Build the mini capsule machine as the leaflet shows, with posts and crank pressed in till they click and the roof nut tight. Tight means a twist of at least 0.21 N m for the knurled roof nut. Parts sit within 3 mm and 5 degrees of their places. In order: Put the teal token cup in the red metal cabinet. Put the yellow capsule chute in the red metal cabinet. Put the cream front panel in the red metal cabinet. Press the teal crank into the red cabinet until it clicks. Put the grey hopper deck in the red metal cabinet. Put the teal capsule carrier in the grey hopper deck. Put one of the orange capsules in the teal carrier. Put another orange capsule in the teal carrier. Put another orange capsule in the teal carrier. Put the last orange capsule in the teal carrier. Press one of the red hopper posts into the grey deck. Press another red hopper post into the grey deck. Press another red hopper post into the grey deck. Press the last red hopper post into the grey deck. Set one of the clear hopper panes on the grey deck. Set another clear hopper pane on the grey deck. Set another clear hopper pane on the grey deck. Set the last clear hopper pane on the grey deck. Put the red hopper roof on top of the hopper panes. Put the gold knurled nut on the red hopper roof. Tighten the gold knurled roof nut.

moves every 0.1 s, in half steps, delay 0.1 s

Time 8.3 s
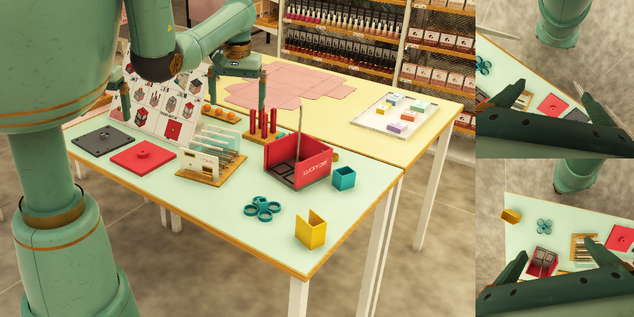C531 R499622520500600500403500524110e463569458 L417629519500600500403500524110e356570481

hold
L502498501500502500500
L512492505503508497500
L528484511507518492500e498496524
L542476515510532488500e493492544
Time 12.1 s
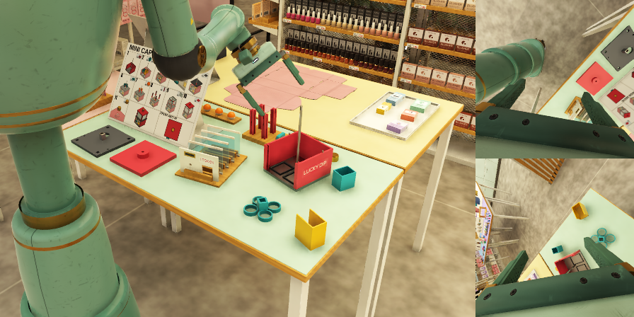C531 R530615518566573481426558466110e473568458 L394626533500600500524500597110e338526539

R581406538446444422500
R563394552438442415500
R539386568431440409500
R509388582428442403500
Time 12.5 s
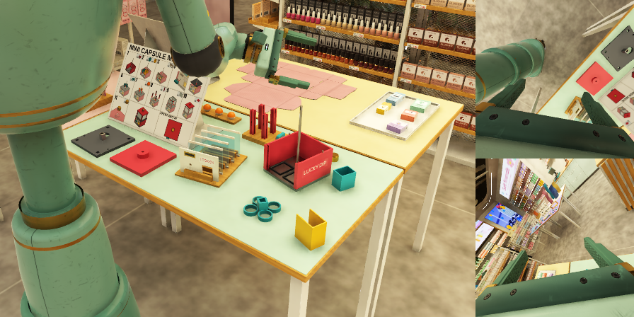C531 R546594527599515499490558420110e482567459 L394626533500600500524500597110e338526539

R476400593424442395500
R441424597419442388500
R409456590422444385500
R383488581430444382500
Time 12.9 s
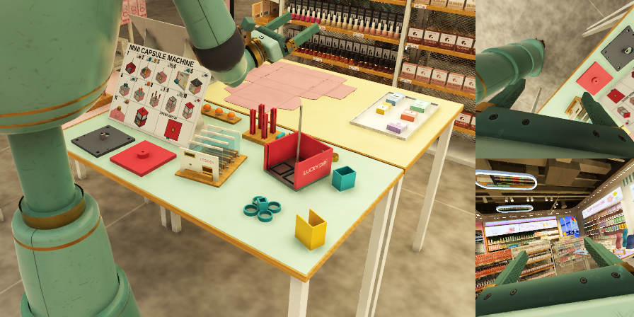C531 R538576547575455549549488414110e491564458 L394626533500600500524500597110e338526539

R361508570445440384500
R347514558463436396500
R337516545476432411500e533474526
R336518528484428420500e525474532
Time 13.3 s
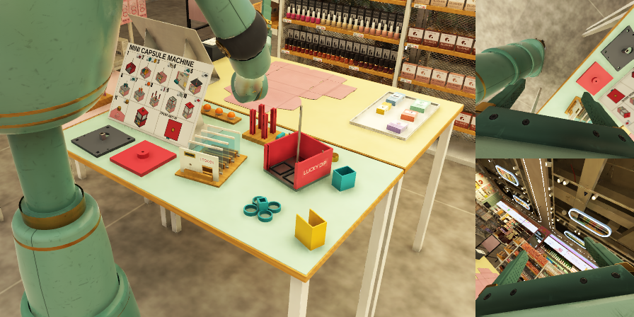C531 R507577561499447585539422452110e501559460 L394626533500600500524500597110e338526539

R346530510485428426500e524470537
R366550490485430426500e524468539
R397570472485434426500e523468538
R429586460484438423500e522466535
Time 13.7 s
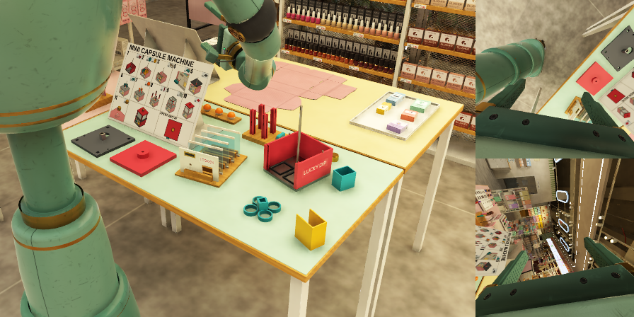C531 R476586562435476572508404474110e506553467 L394626533500600500524500597110e338526539

R461594453483444422500e522466532
R496598449483450422500e521464528
R526596448484454423500e521464528
R553590451486458424500e519466527
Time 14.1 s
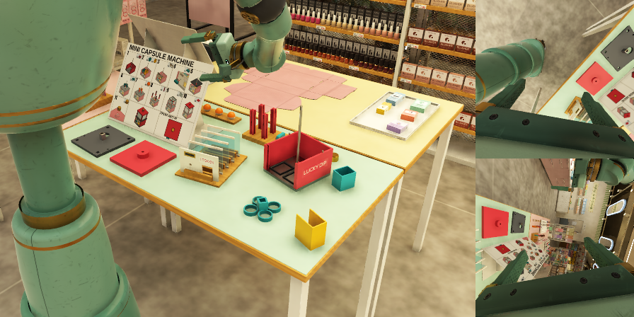C531 R471607552413529540461410480110e510546473 L394626534500600500524500597110e338526539

R576578457489462427500e517468523
R594564465489468430500e516468522
R607552471489470433500e514468520
R612538478493474438500e513470516
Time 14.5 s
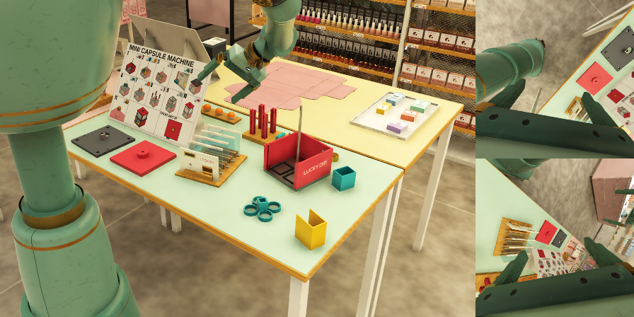C531 R489623543434573515426439471110e514540478 L394626534500600500524500597110e338526539

R612526483494476442500e510474513
R608512488496480446500
R602504492496482452500
R593496496497484458500
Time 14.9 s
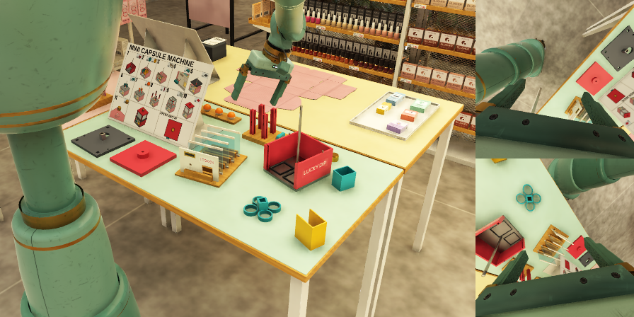C531 R513628539468595504413472459110e517534480 L394626534500600500524500597110e338526539

R582492500497486463500
R568490501498490469500
R551490502498492475500
R538490501500494482500
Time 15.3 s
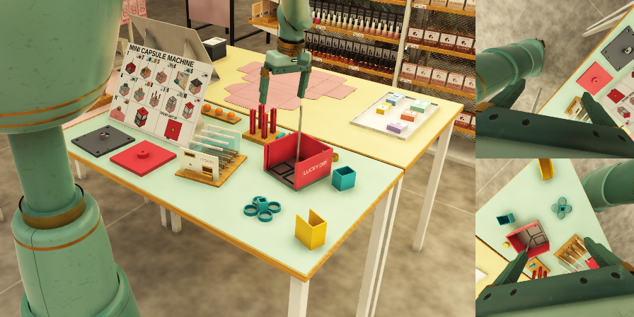C531 R530627539492600500413494451110e518530482 L394626533500600500524500597110e338526539

R526492501499496489500
R513496500500498494500
hold
hold
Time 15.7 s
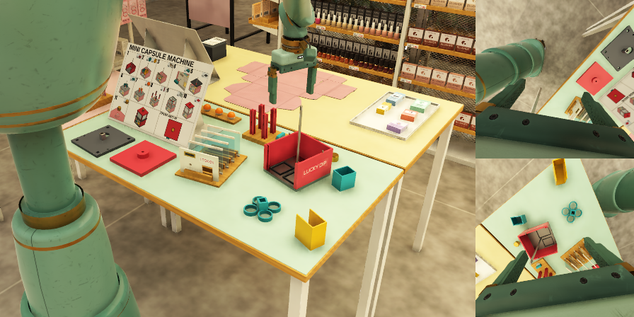C531 R535626540500600500414500448110e519528483 L394626533500600500524500597110e338526539

R498498499
hold
R497500497500496500500
R491500495502488501500e508504488
R482502490503476503500
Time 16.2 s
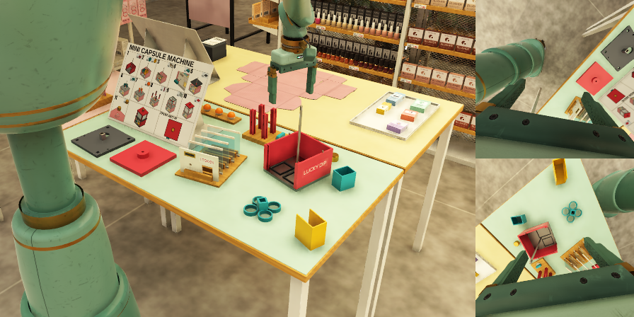C531 R535626539500600500415500447110e519528483 L394626533500600500524500597110e338526539

R469504484505458504500
R457506479506442505500
R454506476505436507500
R454506474505434510460
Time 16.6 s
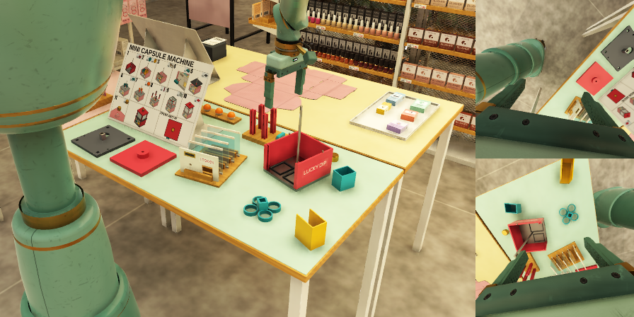C531 R529627537497600503434500425110e523528478 L394626533500600500524500597110e338526539

R453506472505436510460
R453508472502436510460
R451508474502434510460
R451506474501434511463
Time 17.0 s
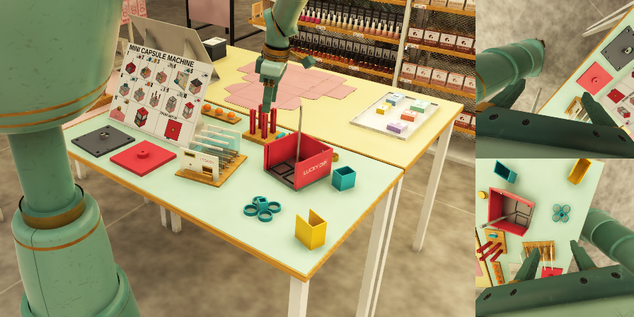C531 R519628531489599502478500402059e525528474 L394626533500600500524500597110e338526539

R451506474499436510500
R450508473498436509500
R452508469498434509500
R457506471495436509500
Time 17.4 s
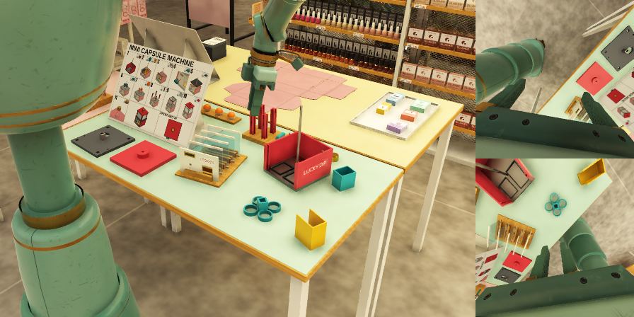C531 R508630525482598495527500404022e525528474 L394626533500600500524500597110e338526539

R457504473495440509500
R464502477496450507500
R477502483497466503500
R487502491499480502500
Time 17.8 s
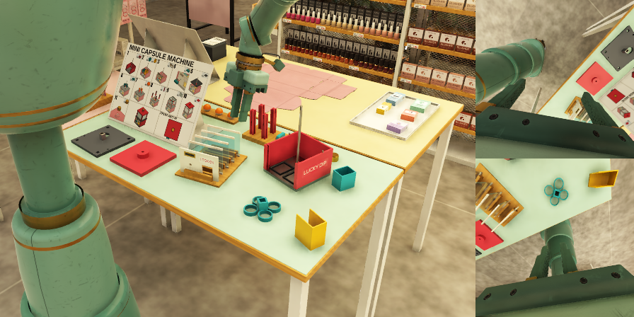C531 R499631519481597484566500425022e523529477 L394626533500600500524500597110e338526539

R495500496499492502500
hold
hold
hold
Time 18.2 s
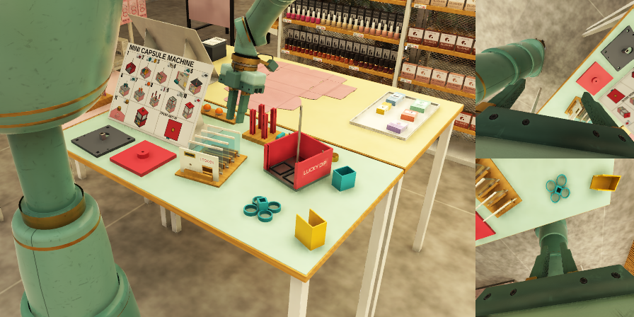C531 R498632518482597481573500431022e522529478 L394626533500600500524500597110e338526539

B501500499
B503499495
B507498490
B511497484
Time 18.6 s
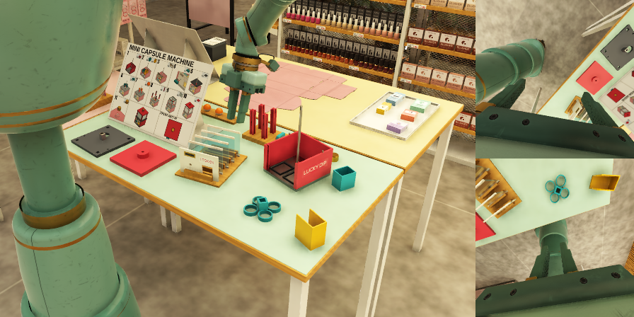C531 R498631518482597481572500430022e523529477 L395626534500600500525500597110e338526540

B514496479
B517496474
R500500500 B520495469
B523494465
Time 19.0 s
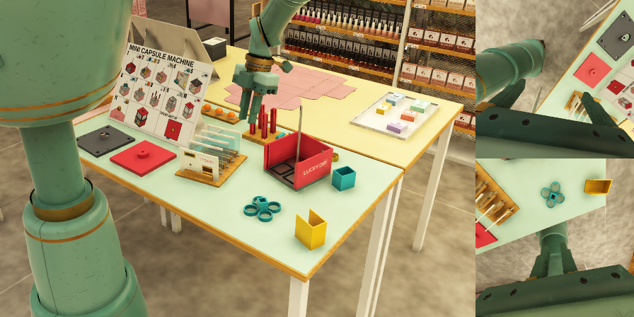C531 R507632517481597483567500426022e527529475 L405626541500600500532500595110e347526549

B525493463
B526492460
B527492459
B527492459
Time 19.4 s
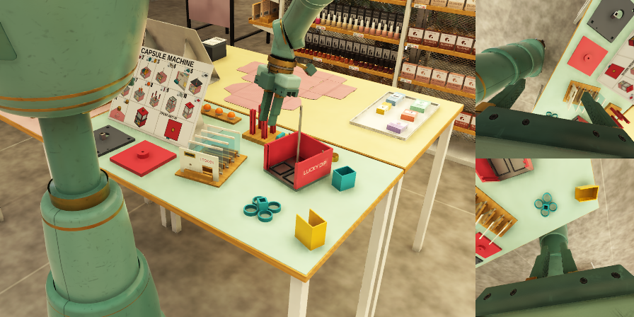C531 R520632515479597485558500418022e535529471 L421626550500600500543500590110e364526564

B527493459
B526493460
B524493463
B523494466
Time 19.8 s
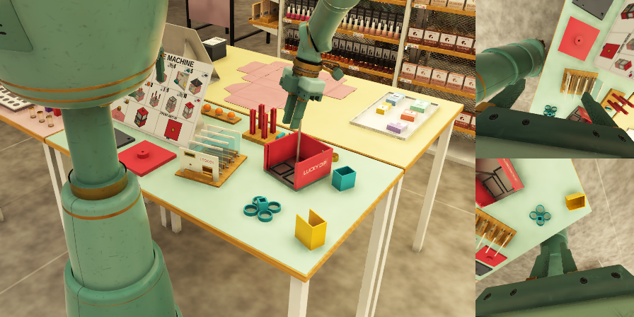C531 R533632511477597488547500412022e543529465 L440626557500600500553500585110e385526579

B521495470
B517495474
B514496479
B511497484
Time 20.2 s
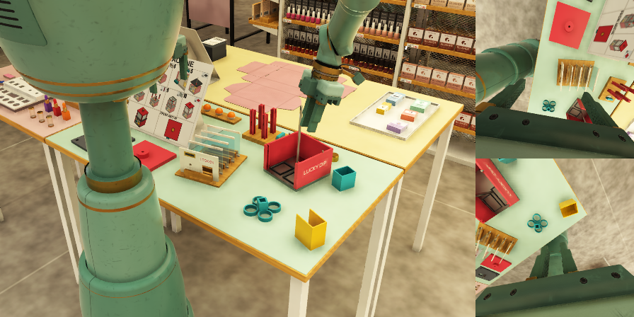C531 R542632507476597490539500408022e548529460 L453626561500600500561500580110e402526588

B507498489
hold
hold
hold
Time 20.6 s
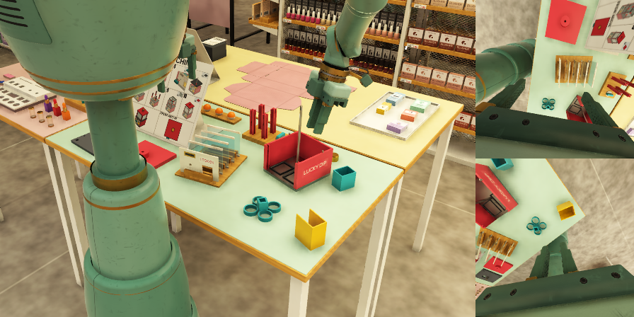C531 R545632505476597490537500407022e550529458 L458626562500600500563500578110e408526591

hold
L500500500
hold
hold
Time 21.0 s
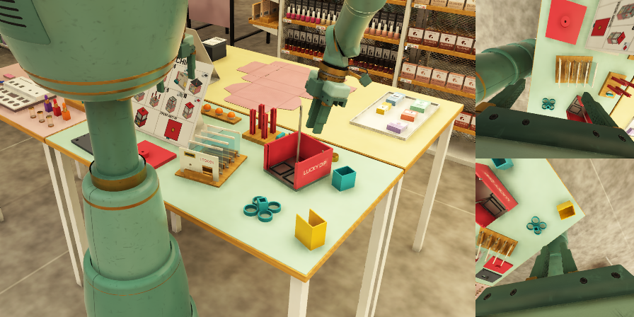C531 R545632505476597490537500407022e550529458 L457626562500600500563500578110e408526591

hold
hold
hold
L500498500
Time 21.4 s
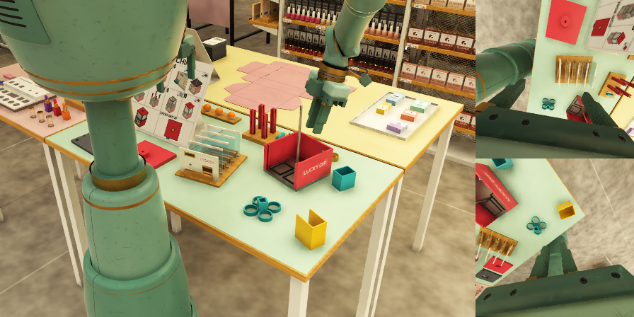C531 R545632505476597490537500407022e550529458 L457626562500600500563500578110e408526591

R500498500e503502497 Le500502503
Re505504494 Le499504504
Re507504495 Le498506506
Re507504495 Le498506506
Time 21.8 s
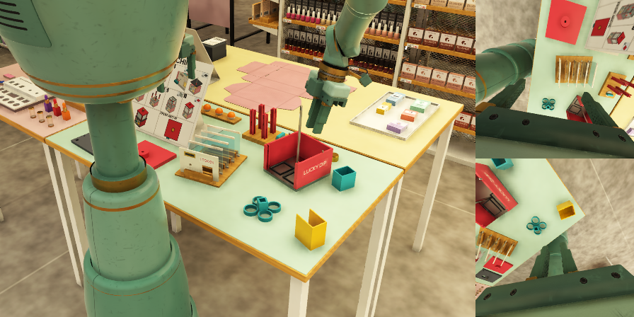C531 R545632505476597490537500407022e551530457 L457626562500600500563500578110e408526591

Re507506492 Le498506506
Re507508492 Le499506507
Re508508491 Le499508507
Re508510491 Le498510509
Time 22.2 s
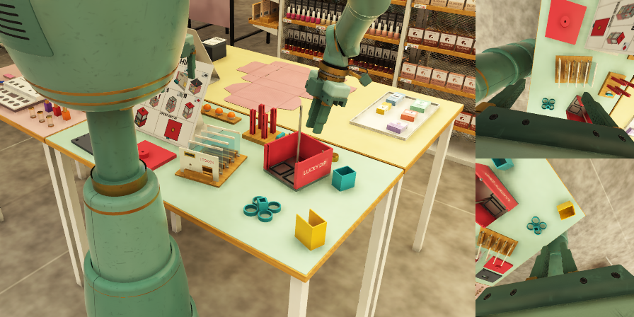C531 R545631505476597491537500407022e552531456 L457626562500600500563500578110e408528593

Re509510489 Le498510509
Re509512489 Le498510509
Re509512489 Le497512510
R500498500e509514489 Le495512509
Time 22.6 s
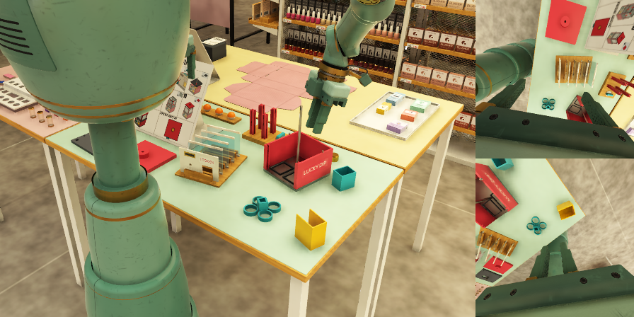C531 R545632505476597491537500407022e554533454 L457626562500600500563500578110e407530595

Re508516488 L500498500e498512509
Re508516488 Le498512509
Re508518488 Le498512509
Re508518488 Le498512509
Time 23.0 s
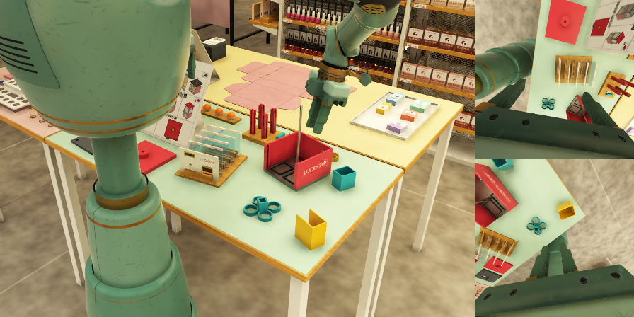C531 R545631505476597491537500407022e556536451 L457625562500600500563500578110e406533596

Re508518488 Le496514507
Re506518490 Le496514507
Re506518490 Le498512506
Re506520490 Le498512506
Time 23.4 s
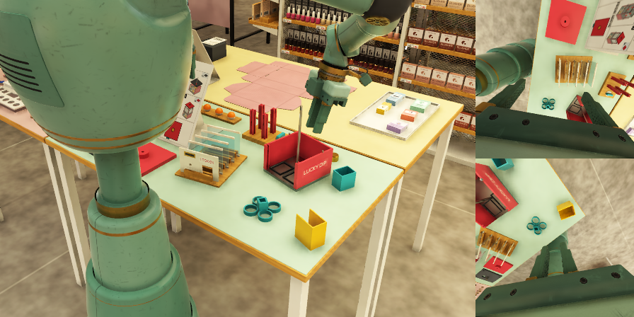C531 R545631505476597491537500407022e558540448 L457625562500600500563500578110e405536598

Re505520488 Le498512506
Re505520488 Le498512506
Re505520491 Le498512506
Re503522490 Le498512506
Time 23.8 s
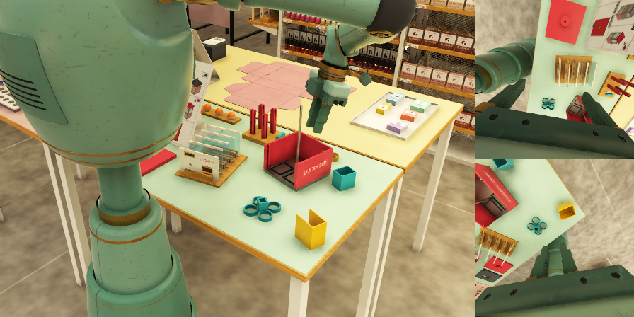C531 R545631505476597491537500407022e559545446 L457625562500600500563500578110e404538600

Re503522490 Le499512504
Re505522491 Le497512503
Re503524490 Le496514505
Re502524491 Le497512503
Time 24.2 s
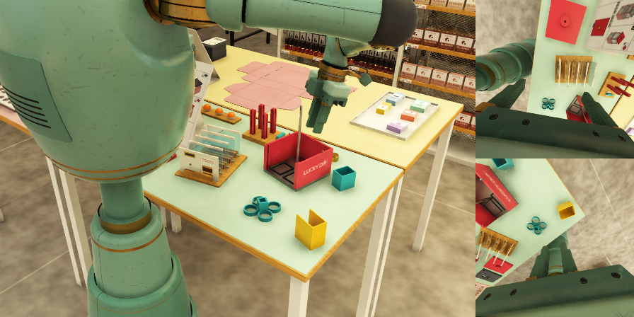C531 R545631505476597491537500407022e560549444 L457625562500600500563500578110e404541601

Re502520494 Le497510503
Re502520494 Le499510502
Re502520494 Le499510502
Re502518494 Le499510502
